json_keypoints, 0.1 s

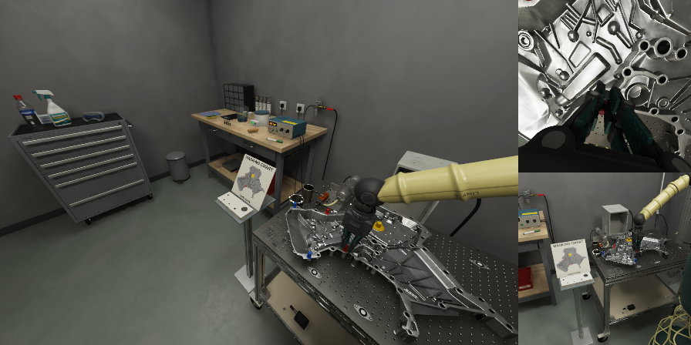R 564 -277 79, 0 0 -100, -65 -76 0, 10. Base. Camera 140 8 617, 85 8 -52, 9 -100 0
{"arm": {"points": [564.3, -277.7, 198.7, 574.4, -265.8, 78.7, 554.5, -288.8, 78.6]}, "base": [0.0, 0.0, 0.000]}

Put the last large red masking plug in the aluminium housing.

{"arm": {"points": [563.7, -278.2, 196.4, 580.9, -258.0, 76.4, 546.4, -297.7, 76.3]}, "base": [0.2, 0.0, 0.000]}
